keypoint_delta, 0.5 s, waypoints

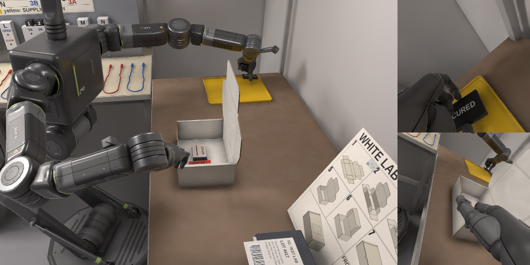R -104 600 699, -7 98 17, 29 -14 95, 0, tips 65 95 80, 23 80 105, 5 84 111, -13 78 106, -32 69 91. L 225 690 1483, 0 100 2, 2 2 -100, 26, tips 16 -19 107, 16 -76 108, 6 -44 64, -10 -41 57, -21 -40 52. Base. Camera 720, -1 56 83, 100 1 0

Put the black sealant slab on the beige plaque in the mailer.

R499499500t500500500i500501500m500500499r499501500l500500500 L483409456493499512506501482t500495498i501508498m500499499r499499499l500499499 B500500500
